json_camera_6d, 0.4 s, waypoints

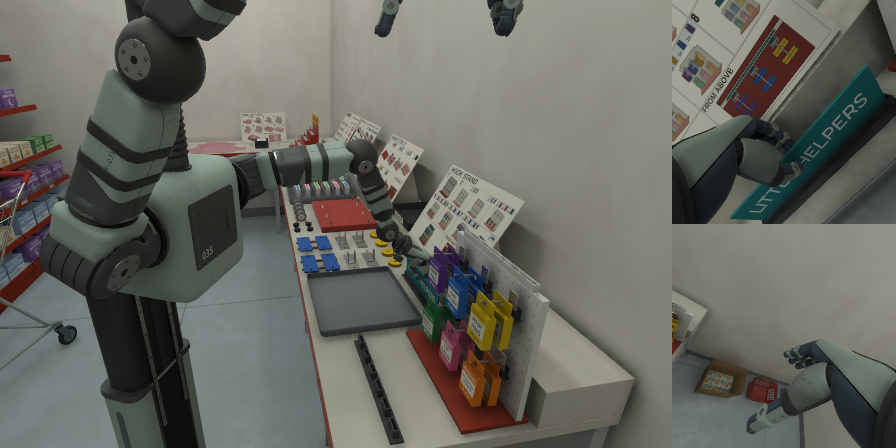R 90 -171 335, 0 93 38, 96 10 -26, 81, tips 13 -10 103, 18 89 104, 3 89 105, -11 90 102. L 277 166 1260, 13 91 39, -97 19 -11, 19, tips 13 -24 104, 20 -55 106, 6 -55 106, -8 -34 55. Base. Camera 1523, 0 -93 -38
{"right": {"position": [0.090, -0.171, 0.335], "rotation": [0.281, -0.363, 0.889, 0.960, 0.105, -0.260], "gripper": 0.081, "thumb": [0.013, -0.010, 0.103], "index": [0.018, 0.089, 0.104], "middle": [0.003, 0.089, 0.105], "ring": [-0.011, 0.090, 0.102]}, "left": {"position": [0.277, 0.166, 1.260], "rotation": [0.179, 0.367, -0.913, -0.975, 0.193, -0.113], "gripper": 0.019, "thumb": [0.013, -0.024, 0.104], "index": [0.020, -0.055, 0.106], "middle": [0.006, -0.055, 0.106], "ring": [-0.008, -0.034, 0.055]}, "base": [0.000, 0.000, 0.000]}

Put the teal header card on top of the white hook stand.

{"right": {"position": [0.091, -0.172, 0.335], "rotation": [0.281, -0.363, 0.888, 0.960, 0.104, -0.261], "gripper": 0.081, "thumb": [0.013, -0.010, 0.103], "index": [0.018, 0.089, 0.104], "middle": [0.003, 0.089, 0.105], "ring": [-0.011, 0.090, 0.102]}, "left": {"position": [0.277, 0.167, 1.261], "rotation": [0.179, 0.362, -0.915, -0.975, 0.191, -0.115], "gripper": 0.004, "thumb": [0.013, -0.031, 0.104], "index": [0.020, -0.047, 0.105], "middle": [0.006, -0.045, 0.105], "ring": [-0.008, -0.033, 0.055]}, "base": [0.000, 0.000, -0.001]}
